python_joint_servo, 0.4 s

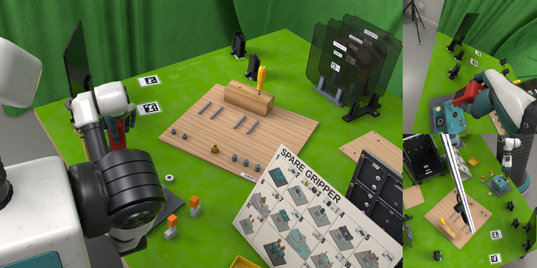R joints 21 1 110 -10 -96 13, 500 -266 277, -1 0 -100, 95 -30 -1, 36, tips 14 22 124, 21 72 126, 4 74 126, -12 62 121, -28 67 109. Torso joints 457. Base. Camera -435 -99 1088, 69 -31 -66, -39 -92 3
arm.servo_j([0.363, 0.013, 1.920, -0.174, -1.670, 0.231])
arm.gripper.move(0.036)
arm.move_thumb(0.014, 0.022, 0.124)
arm.move_index(0.021, 0.072, 0.126)
arm.move_middle(0.004, 0.074, 0.126)
arm.move_ring(-0.012, 0.062, 0.121)
arm.move_little(-0.028, 0.067, 0.109)
torso.move(0.457)
base.move(0.000, 0.000, 0.000)

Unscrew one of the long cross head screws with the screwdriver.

arm.servo_j([0.358, 0.011, 1.920, -0.177, -1.664, 0.230])
arm.gripper.move(0.021)
arm.move_thumb(0.019, 0.061, 0.109)
arm.move_index(0.020, 0.048, 0.118)
arm.move_middle(0.004, 0.059, 0.121)
